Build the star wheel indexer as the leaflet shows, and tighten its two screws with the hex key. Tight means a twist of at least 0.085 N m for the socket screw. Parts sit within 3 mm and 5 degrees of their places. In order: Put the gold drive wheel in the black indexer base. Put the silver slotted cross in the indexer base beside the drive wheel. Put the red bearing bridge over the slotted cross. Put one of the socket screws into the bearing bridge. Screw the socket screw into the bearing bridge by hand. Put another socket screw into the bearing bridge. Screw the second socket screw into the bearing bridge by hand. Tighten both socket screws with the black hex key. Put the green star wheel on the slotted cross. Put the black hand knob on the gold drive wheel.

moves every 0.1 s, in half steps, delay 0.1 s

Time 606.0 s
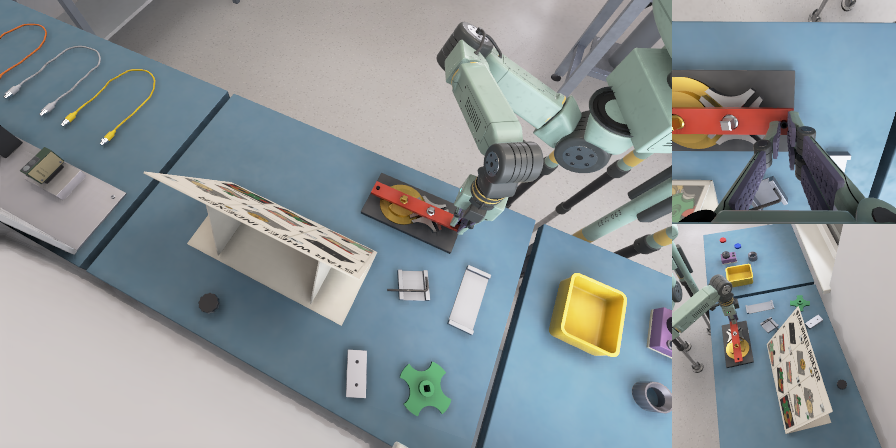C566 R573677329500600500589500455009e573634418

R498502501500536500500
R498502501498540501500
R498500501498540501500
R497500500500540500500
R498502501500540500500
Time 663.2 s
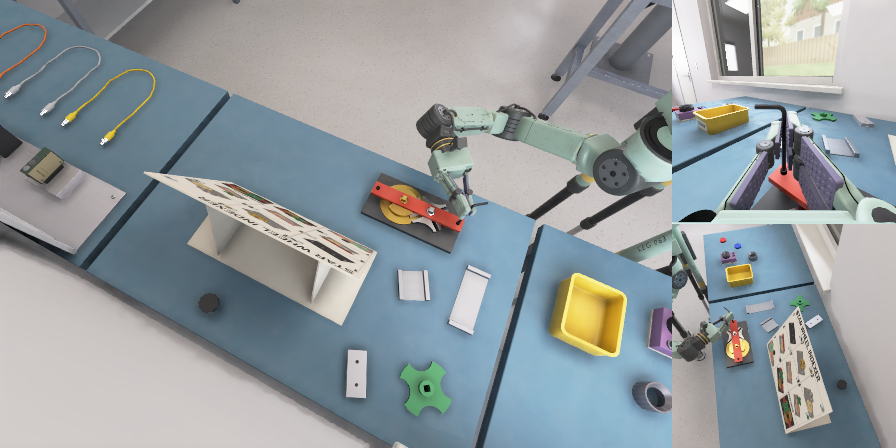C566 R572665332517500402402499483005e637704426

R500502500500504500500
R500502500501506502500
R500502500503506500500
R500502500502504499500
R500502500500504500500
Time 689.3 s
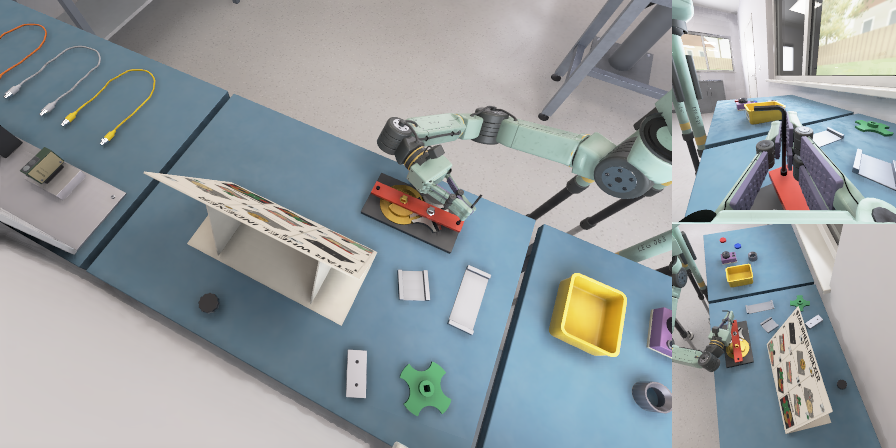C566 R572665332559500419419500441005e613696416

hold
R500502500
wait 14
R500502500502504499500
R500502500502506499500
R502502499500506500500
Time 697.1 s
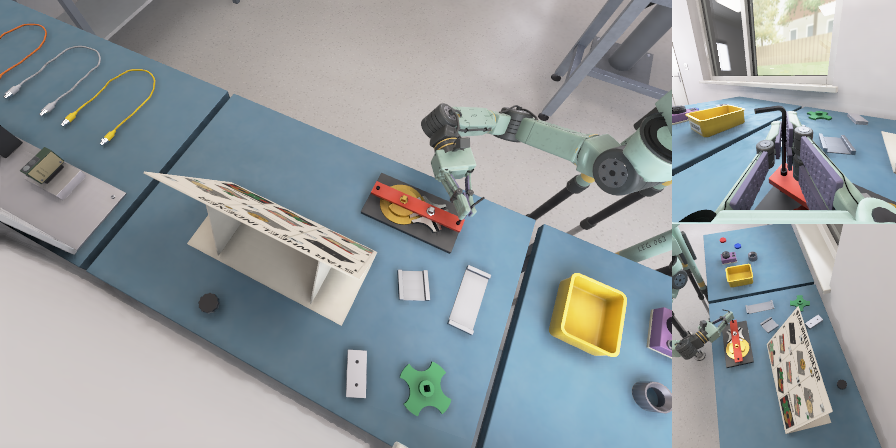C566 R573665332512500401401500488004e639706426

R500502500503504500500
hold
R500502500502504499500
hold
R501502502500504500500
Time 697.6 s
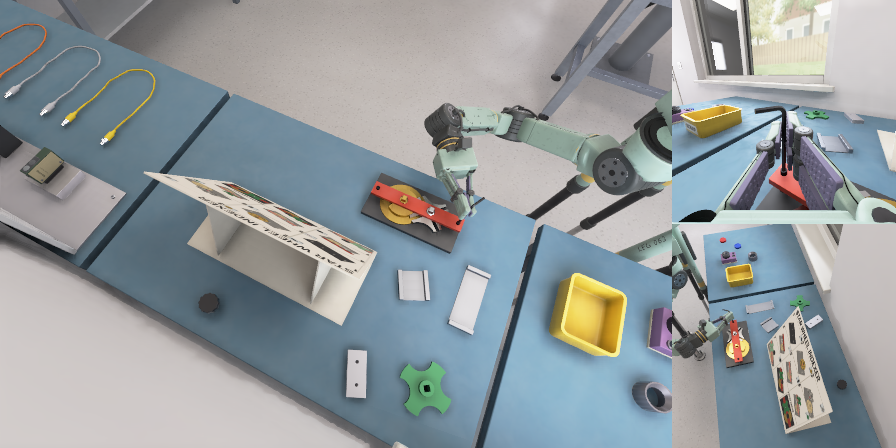C566 R573665332509500400400500491004e641706427

hold
R501502502502504499500
hold
R500502500502502499500
R500502500502502499500
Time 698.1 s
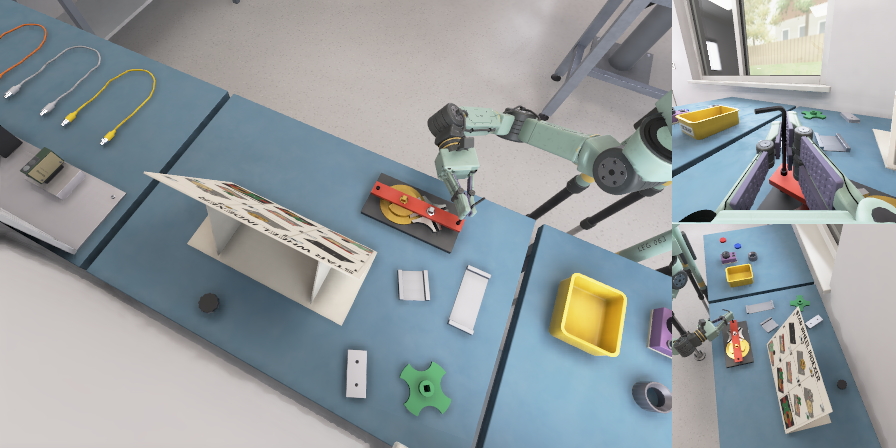C566 R573665332506500400400500494004e642707427

R500502500500504500500
hold
hold
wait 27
R502502499502502499500
R502502499502504499500
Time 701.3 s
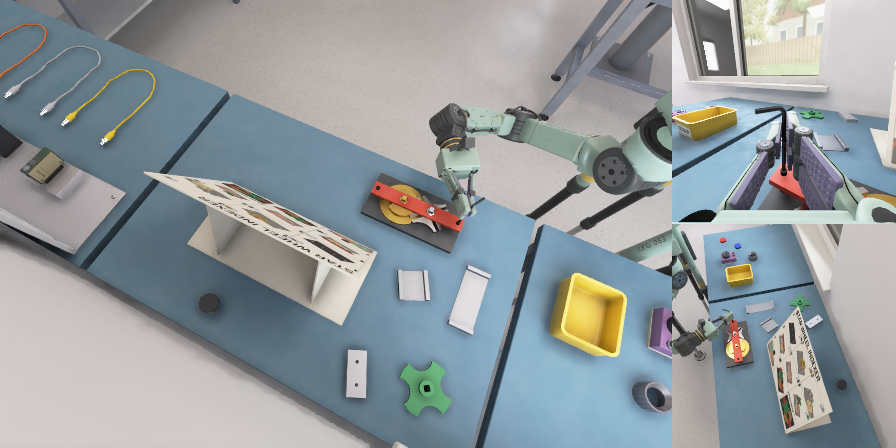C566 R573665332504500400400500496004e644708427

R502502499502504499500
R500502500502504499500
R501502502500504500500
R503504500500504500500
R503504500502504499500
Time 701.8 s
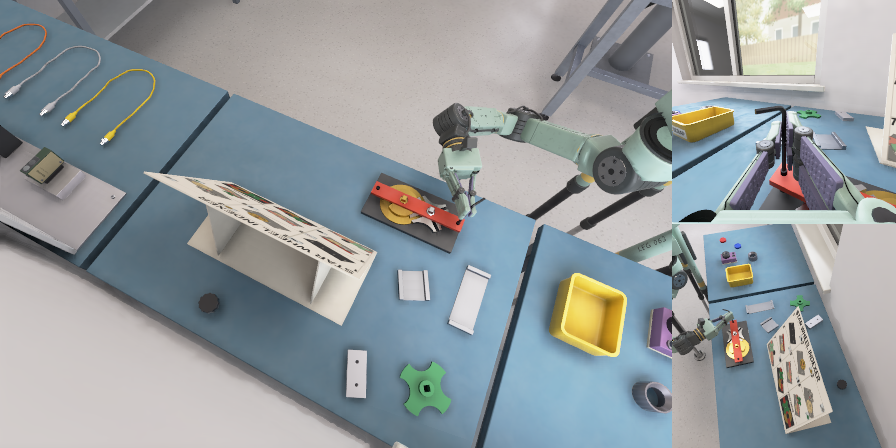C566 R573665332500500400400500500004e646708427

R500504500502504499500
hold
R500502500502504499500
hold
R501502502502504499500
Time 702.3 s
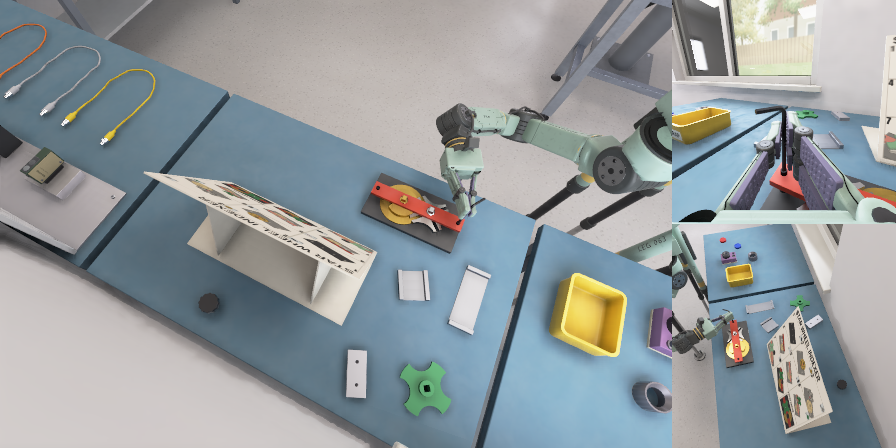C566 R573665332496500400400500504004e647709428

R500502500502504499500
R500502500502504499500
R501502502502504499500
R501502502500504500500
R501502502500504500500
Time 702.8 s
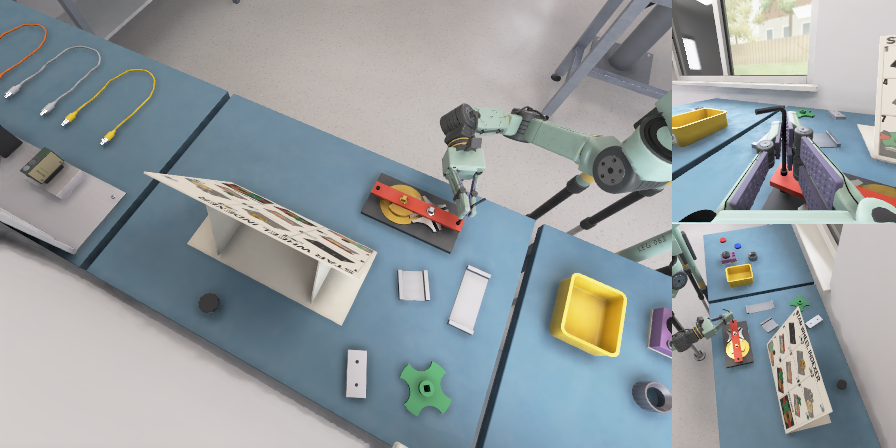C566 R573665332492500400400500508004e649709428

R501502502502504499500
R502502499502504499500
R503502500502504499500
R503502500502504499500
R503502500502504499500
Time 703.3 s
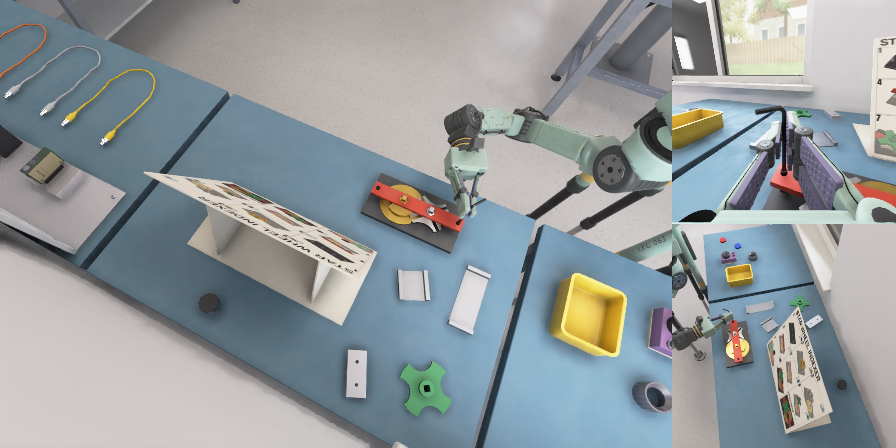C566 R573665332488500401401500512004e651709428

R503502500502504499500
R501502502
R501502502502504499500
hold
R501502502502504499500
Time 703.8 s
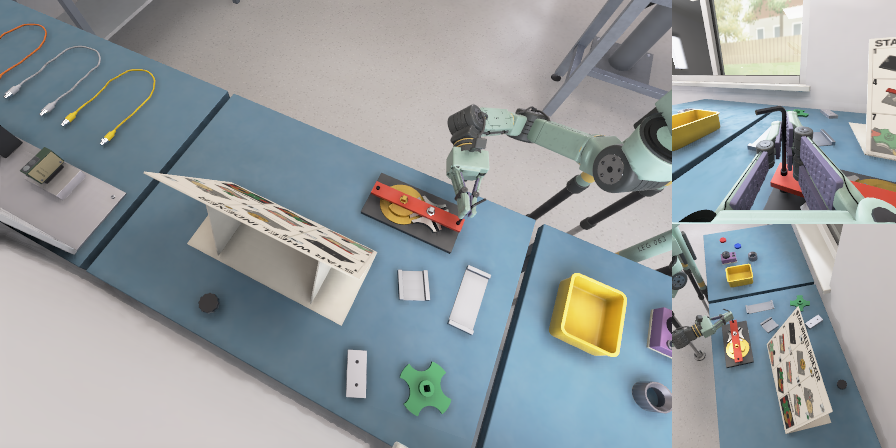C566 R573665332485500401401500515004e653710428

hold
hold
hold
hold
hold
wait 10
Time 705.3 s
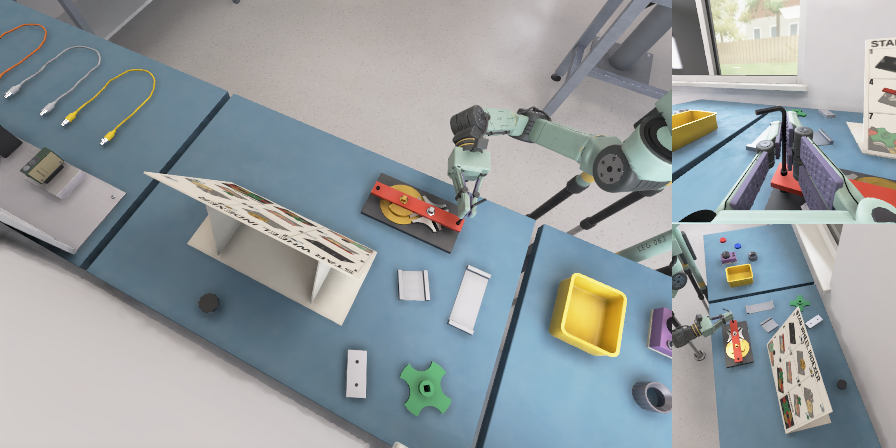C566 R573665332483500401401500517004e654710428

hold
hold
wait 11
R500502500502502499500
hold
R500502500502502499500
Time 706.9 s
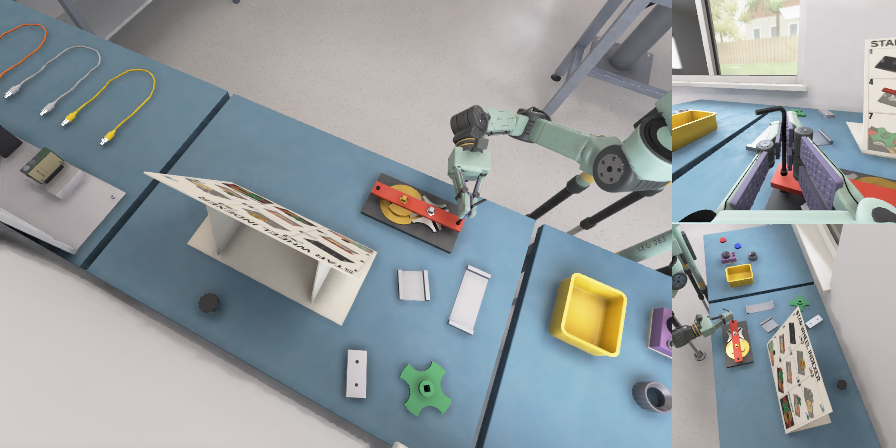C566 R573665332482500402402500518004e654709429

hold
R500502500500502500500
R500502500500504500500
hold
R500500500502502499500
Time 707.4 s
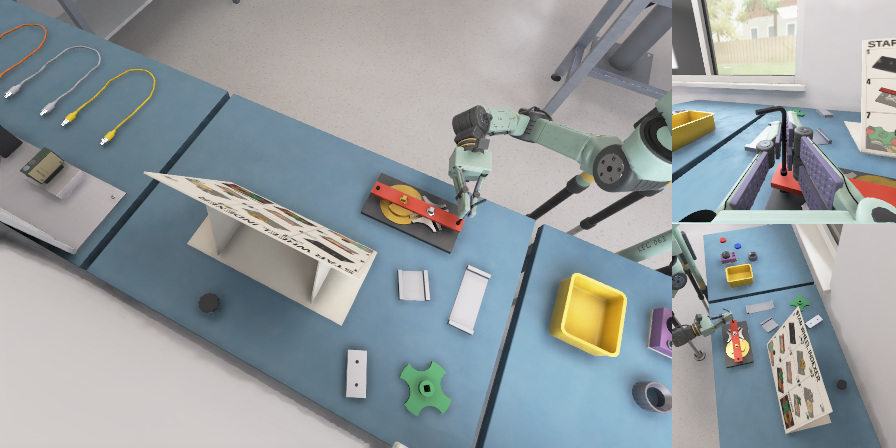C566 R573665332480500402402500520004e655710429

R500500500502502499500
hold
R503502500500504500500
hold
hold
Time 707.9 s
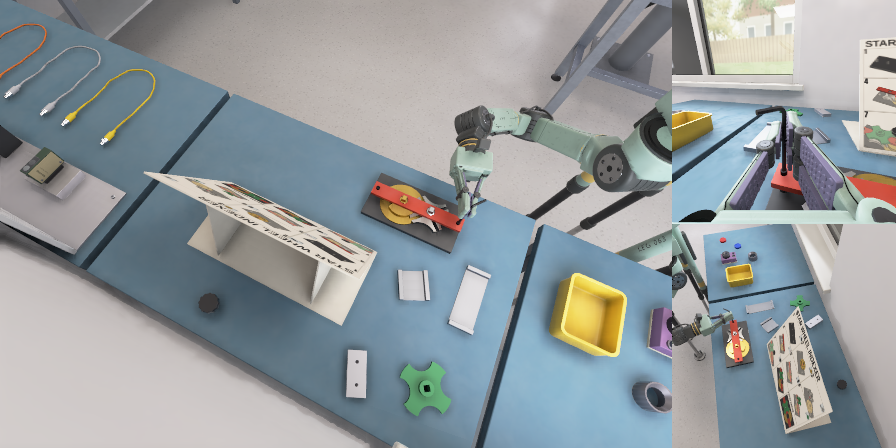C566 R573665332478500402402499522004e657710429

hold
hold
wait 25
R502500499502502499500
hold
R500500500
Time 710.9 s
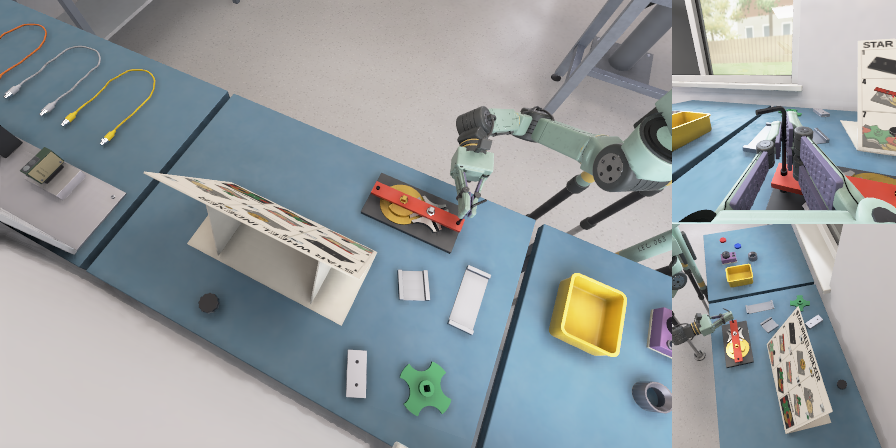C566 R573665332477501403403499523004e657709429

R500500500499502498500
R501500502499504498500
hold
R500500500500502500500
hold
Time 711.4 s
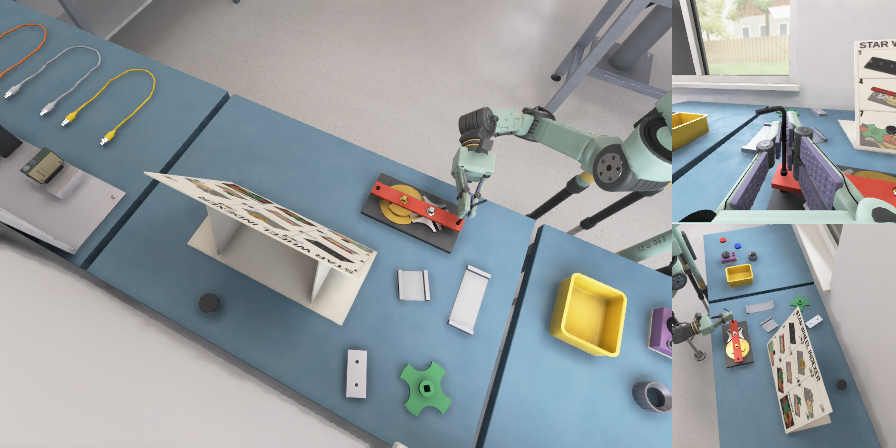C566 R573665332475500403403500525004e658709429

R500500500502504499500
hold
R501502502500502500500
hold
hold
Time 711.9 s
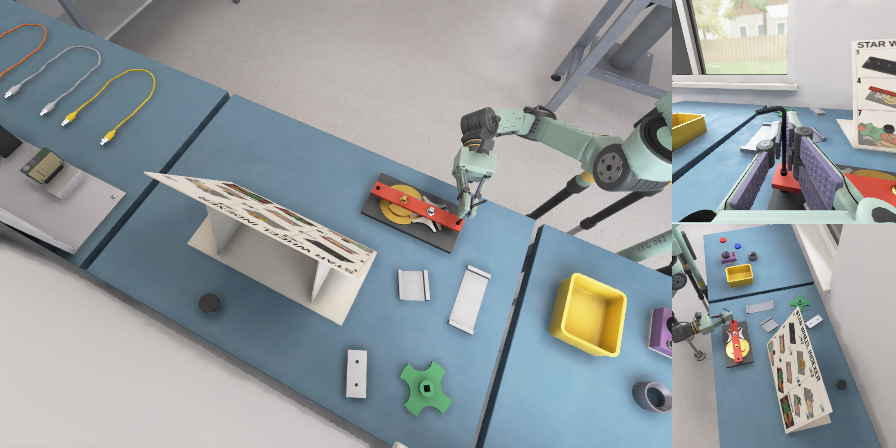C566 R573665332473500404404500527004e659710429

hold
hold
hold
hold
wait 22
R500502500502502499500
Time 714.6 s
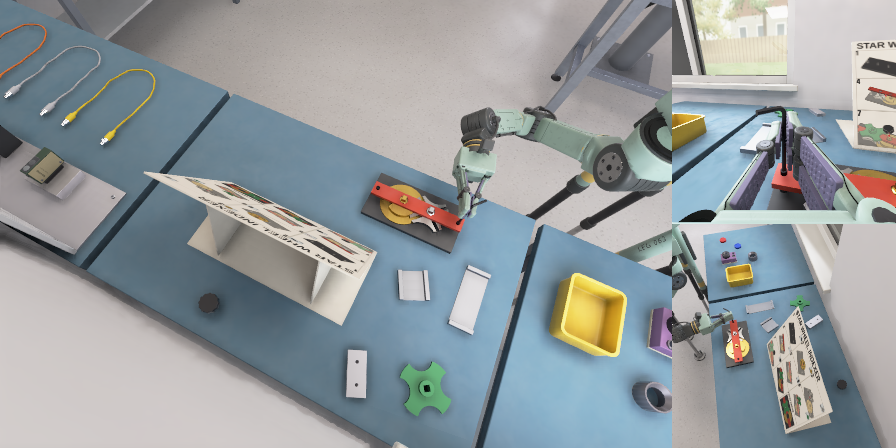C566 R573665332473500404404500527004e659710429

R500502500502504499500
R500502500502504499500
R500502500500504500500
R500502500500504500500
R500502500500506500500
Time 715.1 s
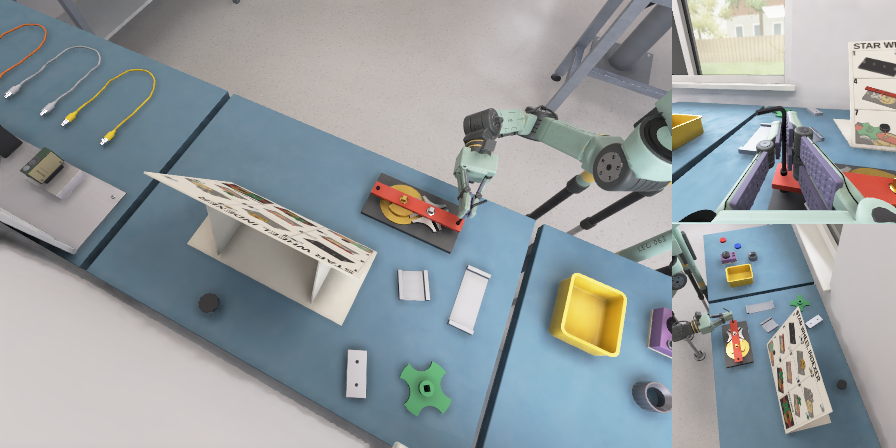C566 R573665332470500405405500530004e660709430

hold
R500502500502504499500
R500502500502504499500
R502502499500506500500
R500502500
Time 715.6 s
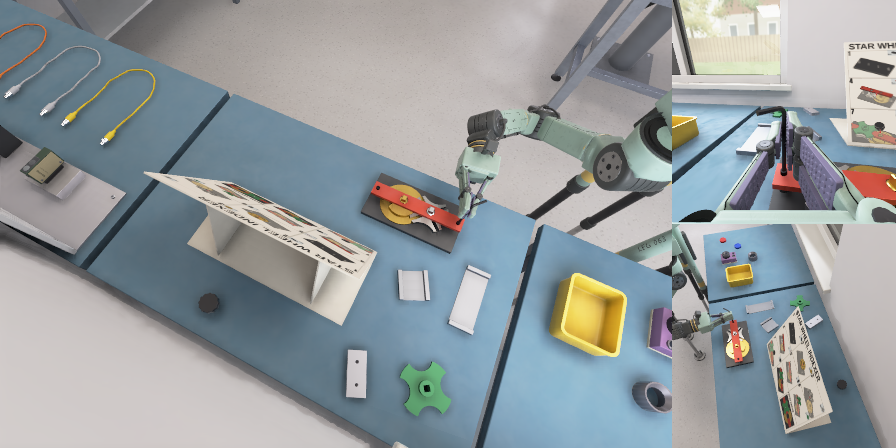C566 R573665332466500406406500534004e663709430

R500502500502504499500
R500502500502504499500
R500502500500504500500
R500502500500504500500
R500500500502504499500
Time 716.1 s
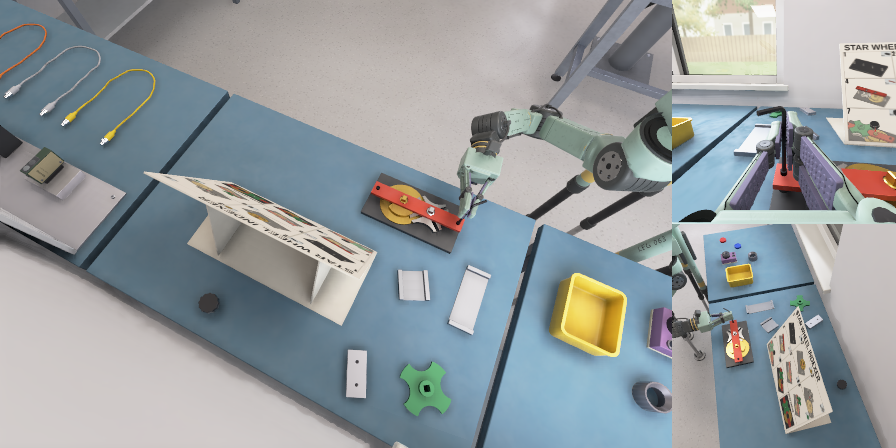C566 R573665332463500407407500537004e664708431

hold
R500502500500502500500
hold
hold
hold
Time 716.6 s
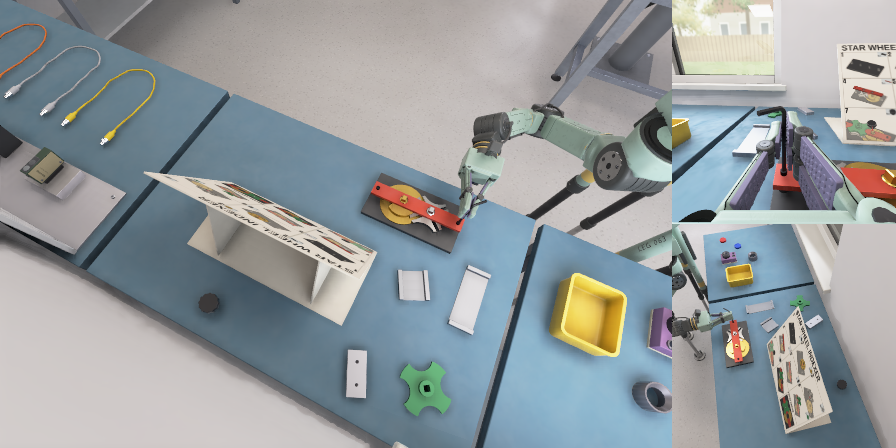C566 R573665332461500408408500539004e665708431

hold
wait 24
R500500500502502499500
hold
R500500500500504500500
R500500500500506500500
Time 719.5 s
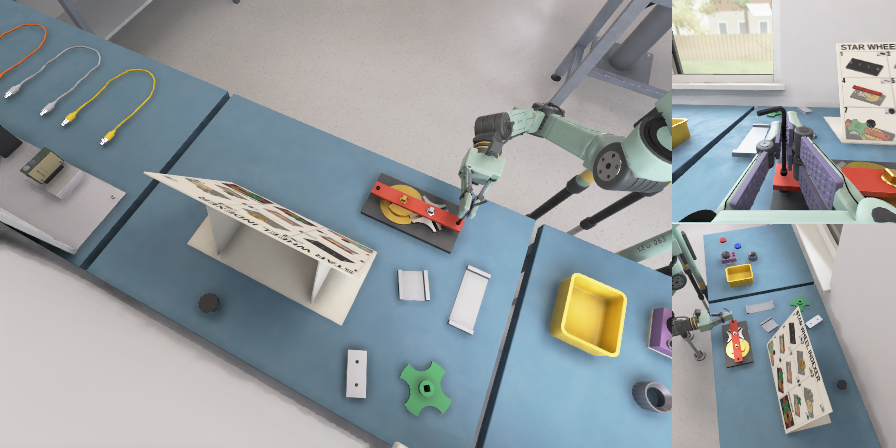C566 R573665332460501408408500540004e665707432

hold
R502500499500504500500
R502502499500504500500
R502502499500504500500
R500502500499504498500
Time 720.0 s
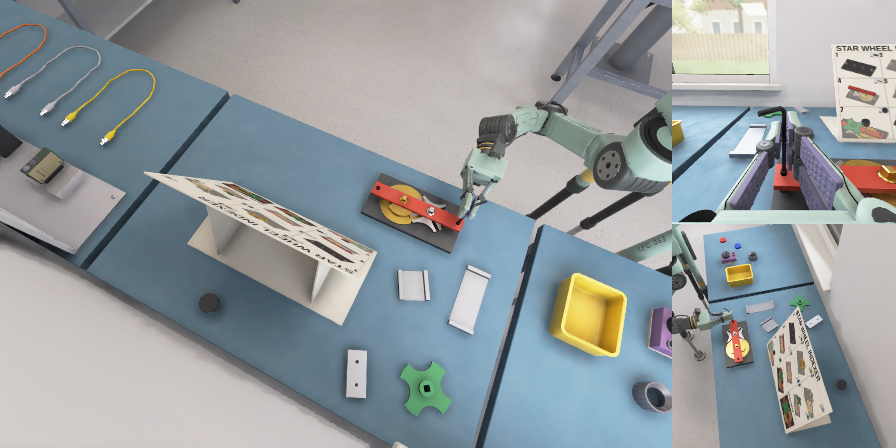C566 R574665332456501410410499544004e667706433

R500502500499504498500
R502502499502504499500
R502502499502504499500
R500502500500504500500
R501502502500504500500
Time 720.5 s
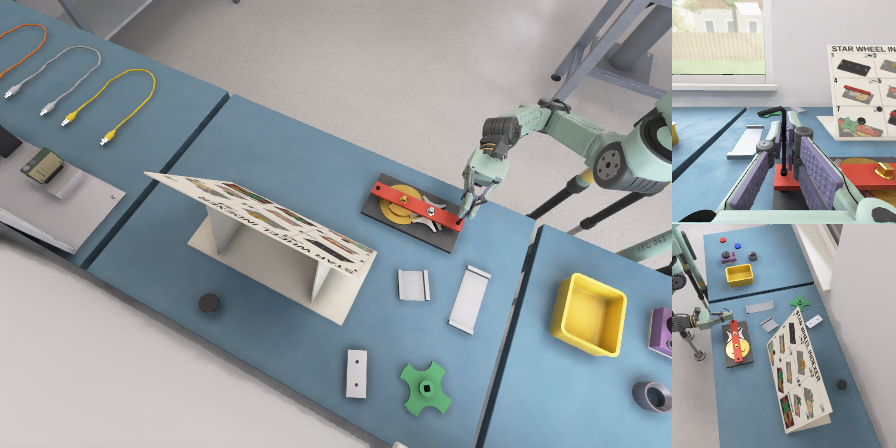C566 R574665332453500412412499547004e669704433

R500502500500504497500
R500500500500504497500
hold
hold
hold
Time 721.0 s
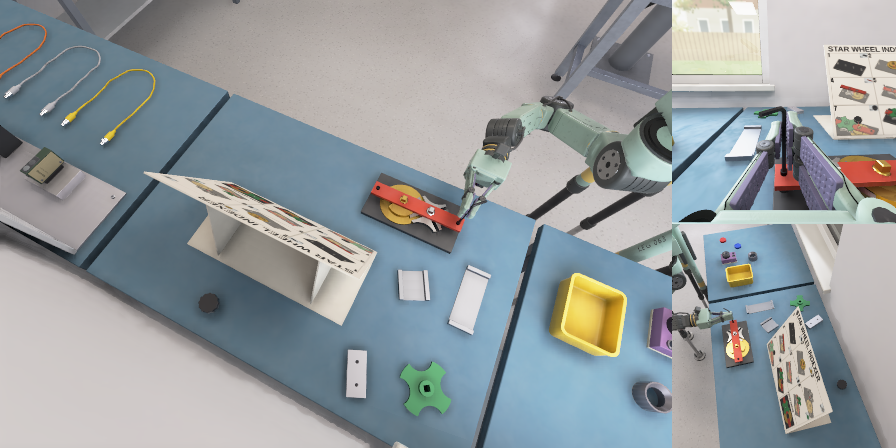C566 R573665332450501413413500550005e670703434

hold
hold
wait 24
R501496502
R503492500
R501488502500498500500
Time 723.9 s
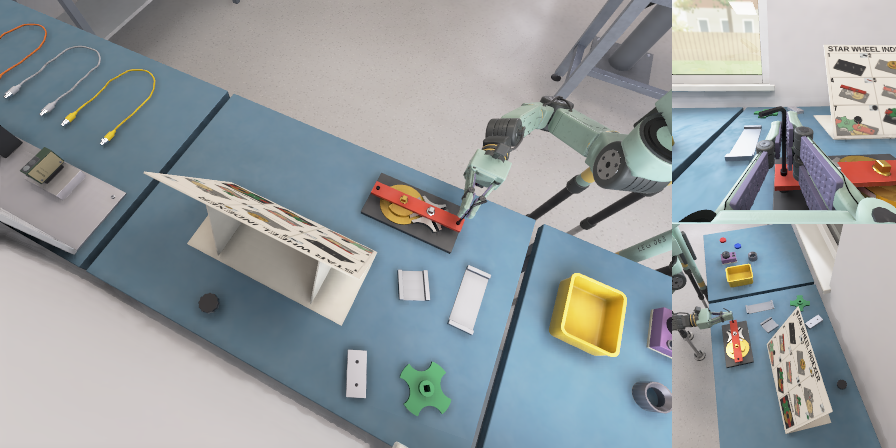C566 R573665332450501413413500550005e670702435

R501486502500490500500
R498490501500480500500
R496494501498474501500
R497496500498472501500
R497496500500470500500
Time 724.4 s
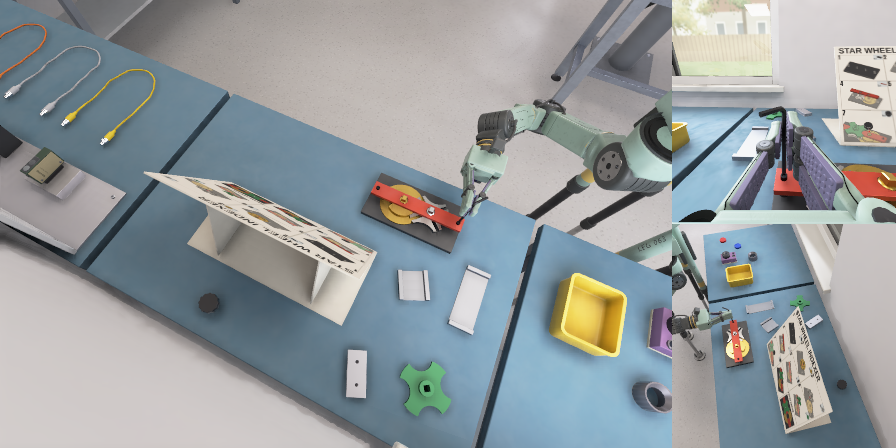C566 R573663332467500406406500533005e661707431

R497498500500470500500
R497500500500472500500
R498500501500472500500
R498498501500472500500
R497498500498472501500
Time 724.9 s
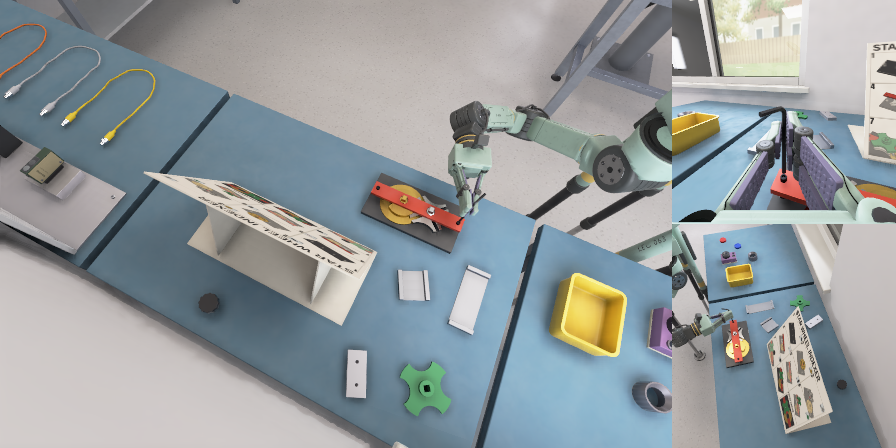C566 R573662332491501400400500509005e647707428

R497500500500472500500
R499500498500472500500
R499500498500472500500
R500500500500472500500
R500500500500474500500e454478492
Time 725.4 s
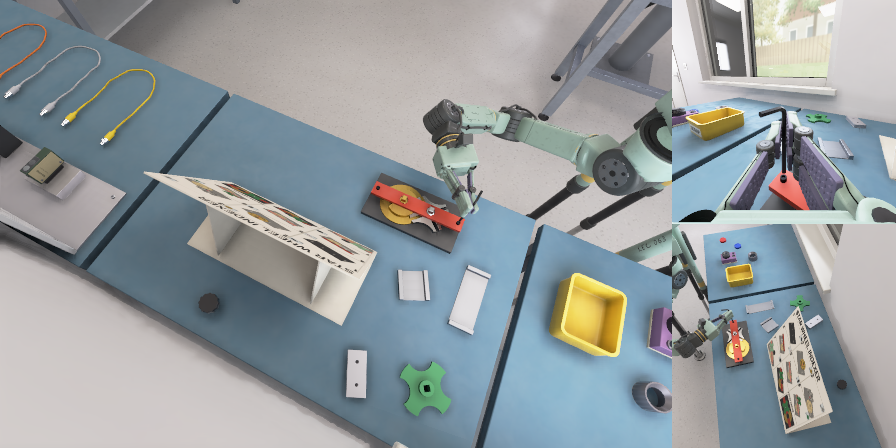C566 R573662332517500401401500483005e634704425

R500500500500472500500
R499500498500472500500
R499500498500472500500
R499502498500472500500
R499502498500472500500
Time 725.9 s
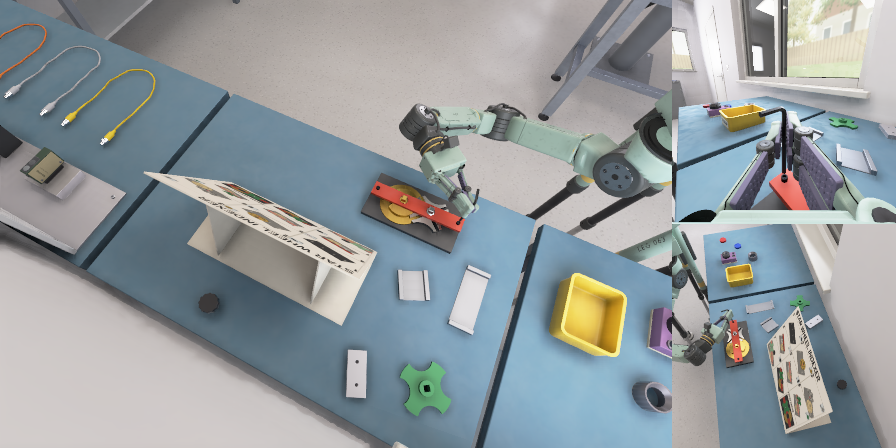C566 R572662332542500409409500458005e621699421

R497502497500474500500
R499502498500478500500
R499502498500482500500
R499502498500488500500
R500500497500494500500
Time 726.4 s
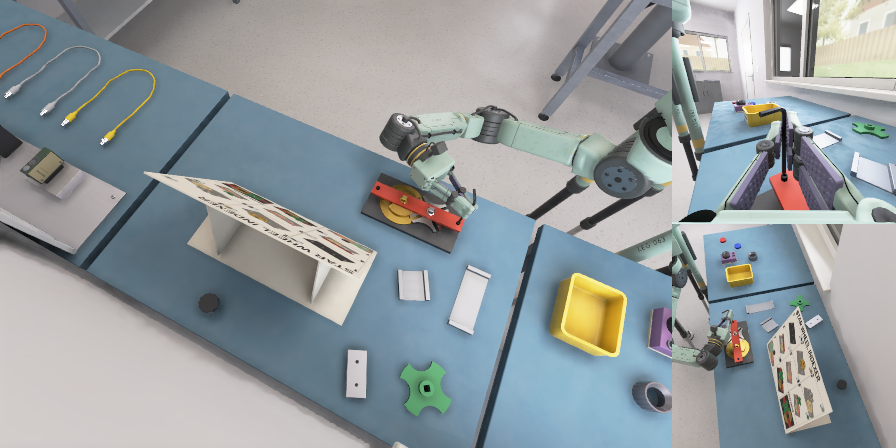C566 R572663332559500420420499441005e612695416

hold
R500500500
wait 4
R500502500
R500504500
R500506500
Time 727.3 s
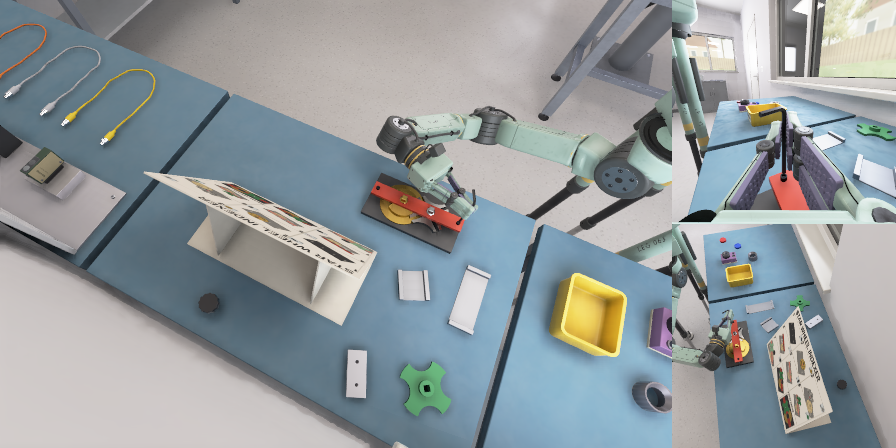C566 R572663332560500420420499440005e612695415

R500506500
R498504501
R498504501
hold
hold
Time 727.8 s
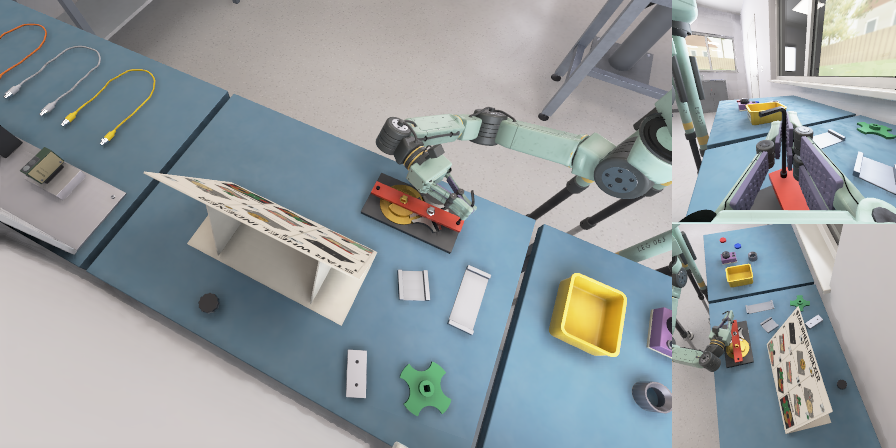C566 R572664332560500420420499440005e612696415

R501500502
R501502502
hold
hold
R500504500
hold
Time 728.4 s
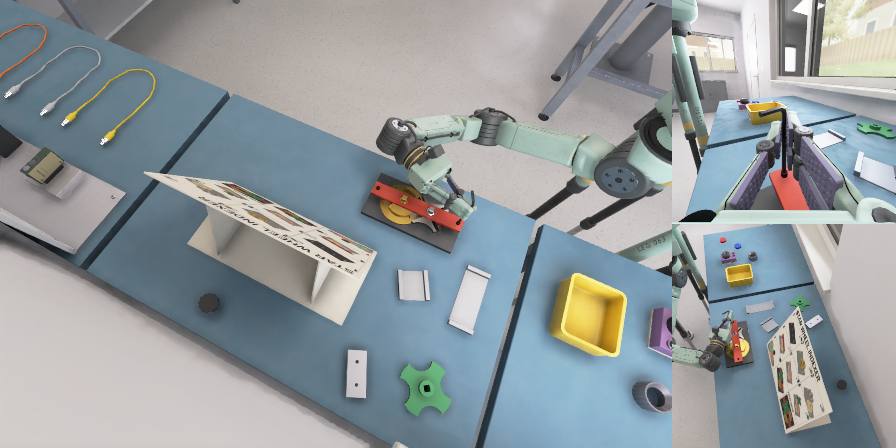C566 R572665332560500420420499440005e613696415

R500500500
R498498501
hold
hold
hold
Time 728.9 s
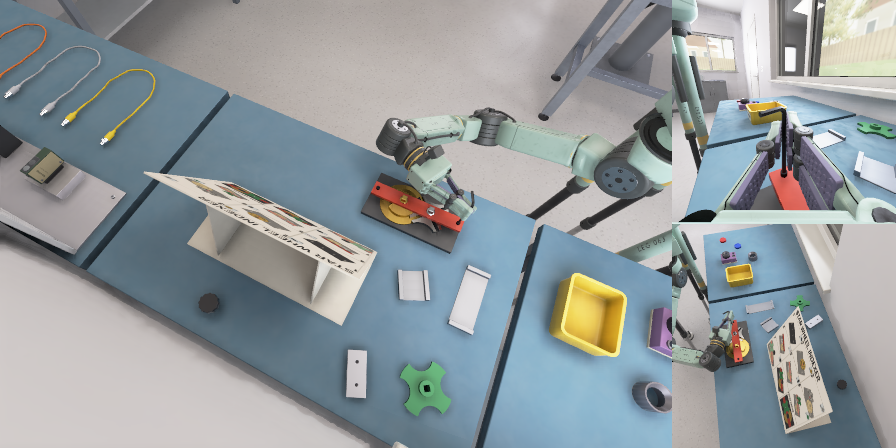C566 R572665332560500420420499440005e612696415

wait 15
R500502500502502499500
hold
R500502500501502502500
R500502500501502502500
hold
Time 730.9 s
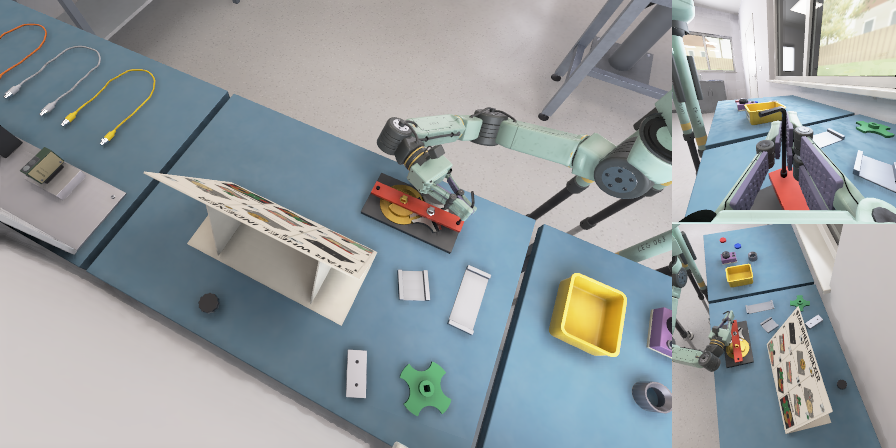C566 R572665332559500419419500441005e613697416

R498500501500502500500
hold
R498502501500502500500
hold
R501502502501504502500
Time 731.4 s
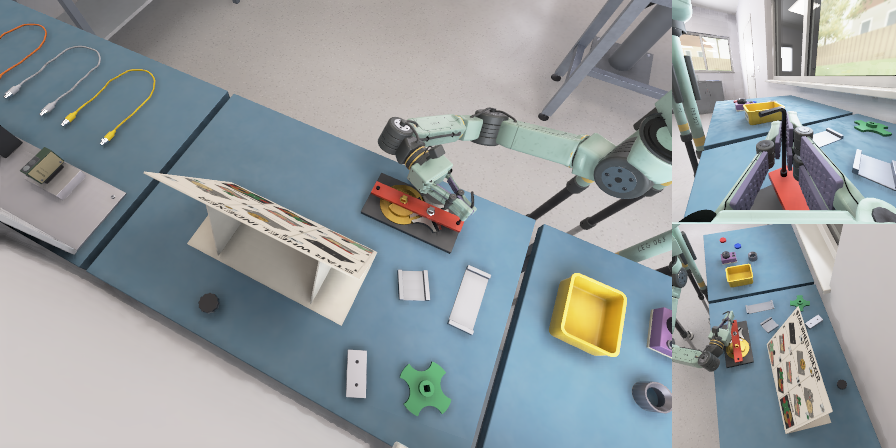C566 R572665332558500419419500442005e614697416

hold
hold
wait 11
R498502501
R497502500503502500500
R499502498503504500500
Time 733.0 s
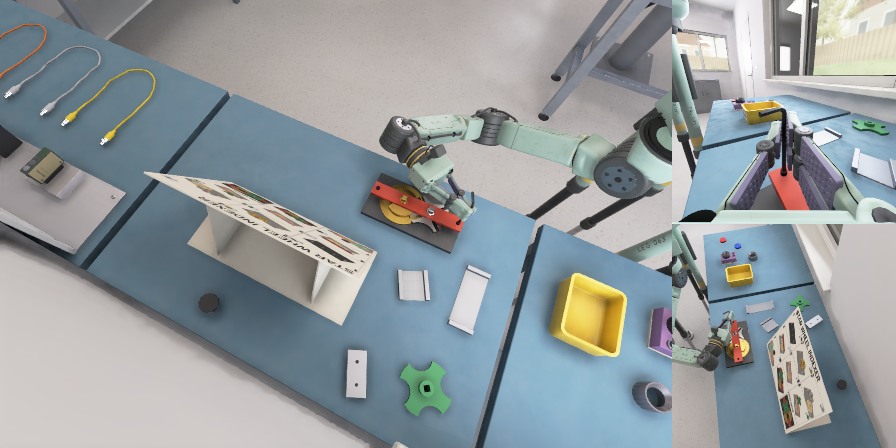C566 R572665332556501417417500444005e615697416

R500500500503506503500
R498502501503506503500
R498502501504506502500
R498502501504506502500
hold
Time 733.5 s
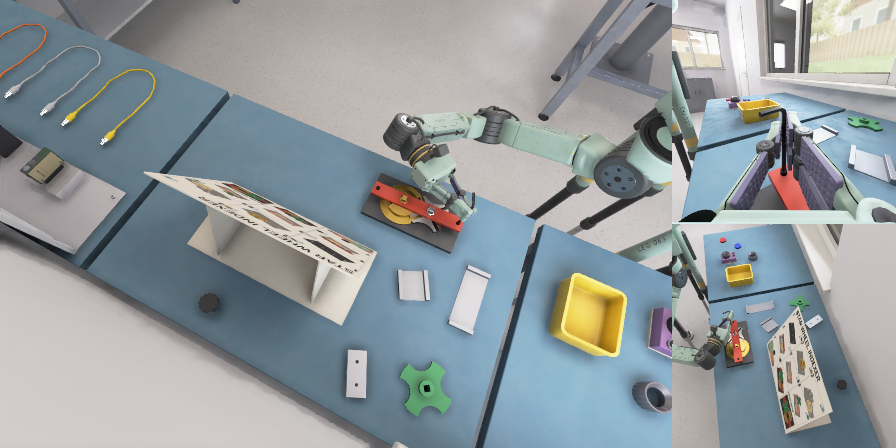C566 R572665331552503415415500448005e617697418

R497502503504504502500
R498502501505506503500
R498502501505506503500
R498502501504506502500
R498502504504506502500
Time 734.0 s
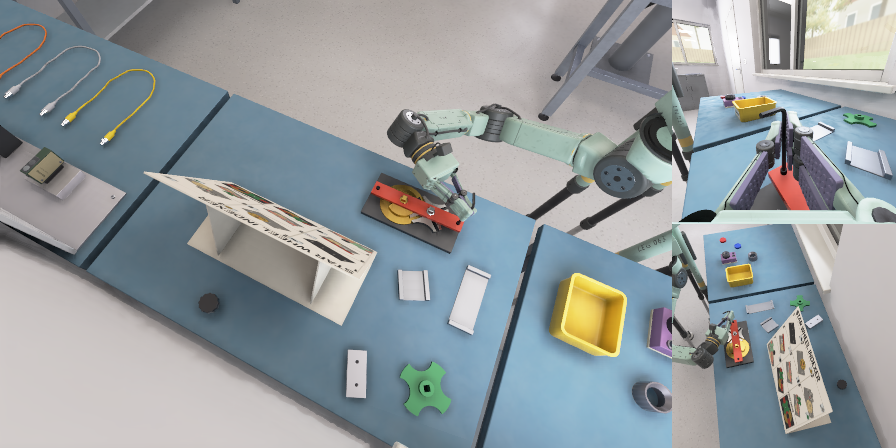C566 R572665331549506413413500451005e618697420

hold
R500500503504504502500
R498502501504506502500
R500502503504506502500
R498502501504504502500
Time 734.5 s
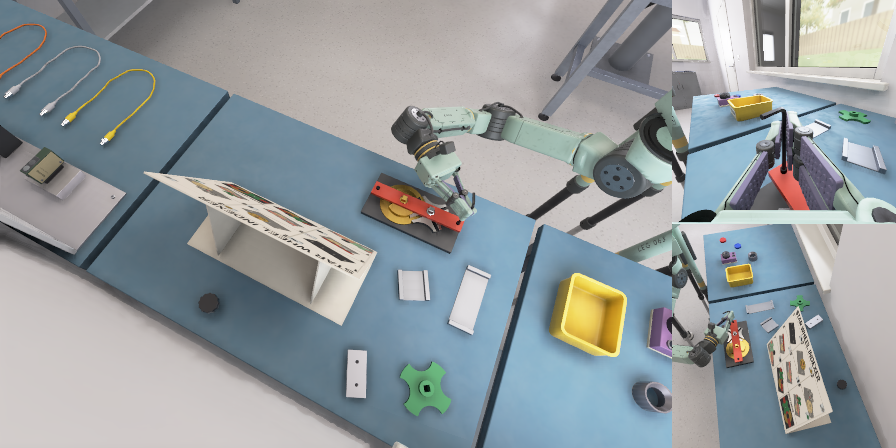C566 R572665332544508411410500455005e620697421

R498500501505504503500
R500500503505506503500
R500500503504506502500
R500500503504504502500
R500500503504504502500
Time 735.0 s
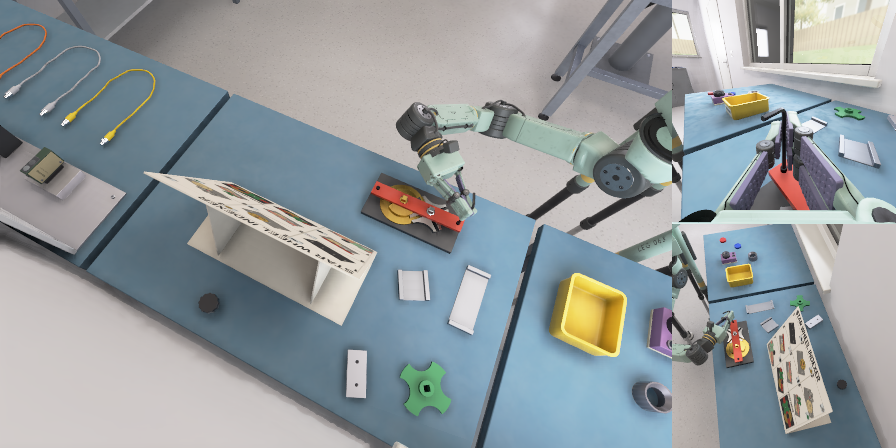C566 R572665331541512409409499459005e622696423

R498500504504506502500
R498500504504506502500
R497500503504504502500
R498500501504504502500
R500500503504506502500
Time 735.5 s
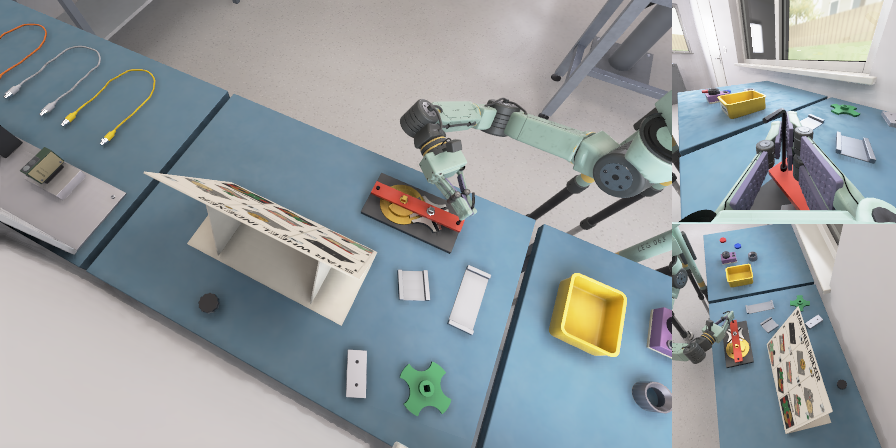C566 R572665332537514408407500463005e623696424

hold
R498500504503502500500
hold
hold
hold
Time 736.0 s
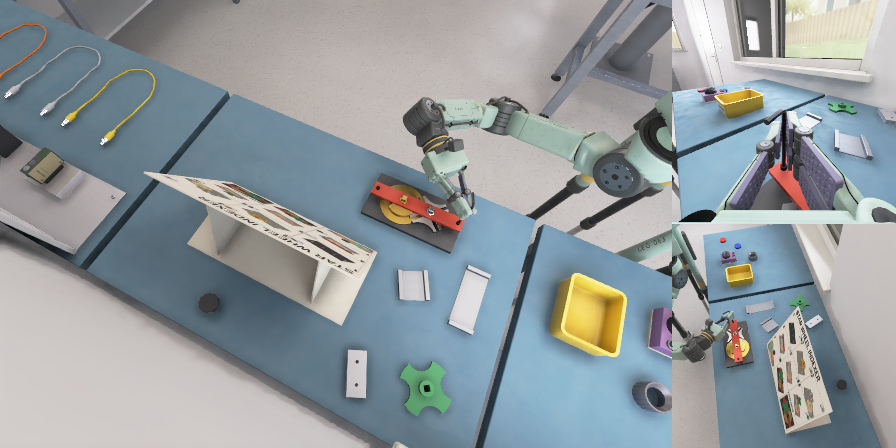C566 R572665332535515408406500465005e624695425

hold
hold
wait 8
R500500503503502500500
R500500503504504502500
R500500503504504502500
